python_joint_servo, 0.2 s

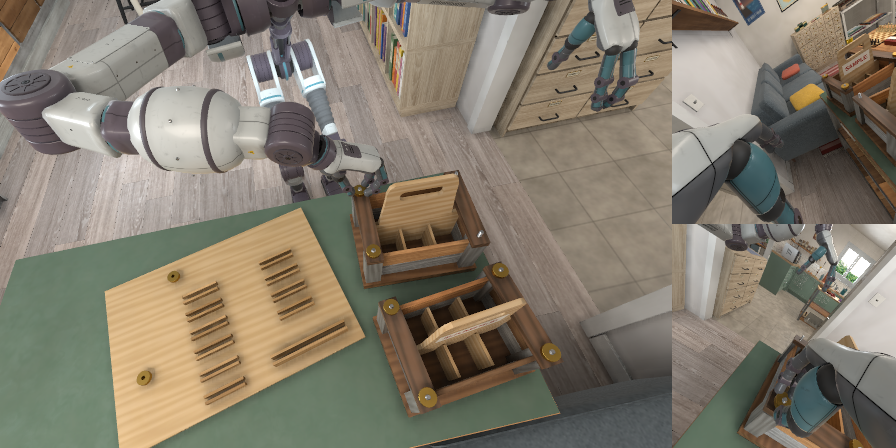R joints 138 43 -100 111 110 -49 -18, 667 5 912, -1 3 -100, 16 99 3, 17, tips 20 38 153, 34 75 154, 8 76 154. L joints 83 72 -13 110 72 -93 24, 680 498 1046, 0 0 -100, -100 -1 0, 119, tips 21 14 152, 30 -130 154, 6 -130 154. Torso joints 280. Camera 1088 -155 1523, -49 11 -86, 34 94 -7
right.servo_j([2.413, 0.747, -1.739, 1.937, 1.915, -0.849, -0.316])
right.gripper.move(0.017)
right.move_thumb(0.020, 0.038, 0.153)
right.move_index(0.034, 0.075, 0.154)
right.move_middle(0.008, 0.076, 0.154)
left.servo_j([1.444, 1.253, -0.233, 1.928, 1.250, -1.628, 0.413])
left.gripper.move(0.119)
left.move_thumb(0.021, 0.014, 0.152)
left.move_index(0.030, -0.130, 0.154)
left.move_middle(0.006, -0.130, 0.154)
torso.move(0.280)

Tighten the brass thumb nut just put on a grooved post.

right.servo_j([2.509, 0.756, -1.837, 2.029, 1.678, -0.759, 0.132])
right.gripper.move(0.002)
right.move_thumb(0.025, 0.065, 0.144)
right.move_index(0.032, 0.063, 0.150)
right.move_middle(0.008, 0.064, 0.149)
left.servo_j([1.446, 1.253, -0.232, 1.928, 1.250, -1.629, 0.412])
